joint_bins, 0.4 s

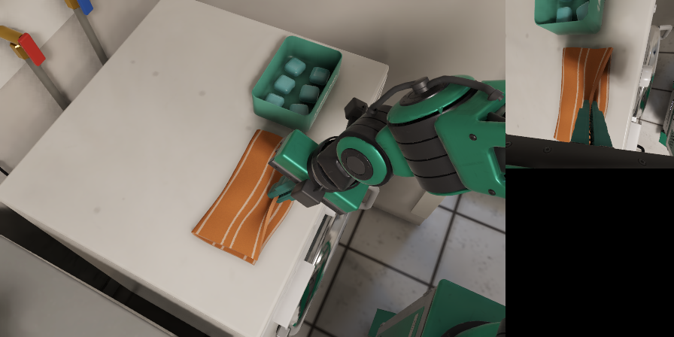R joints 4 -3 -20 145 -9 13 -108, 661 -173 883, 44 -1 -90, -90 2 -44, 3. Camera 534 93 1527, 26 -40 -88, -88 -46 -5

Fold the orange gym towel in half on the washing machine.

127 127 129 129 130 127 128 28
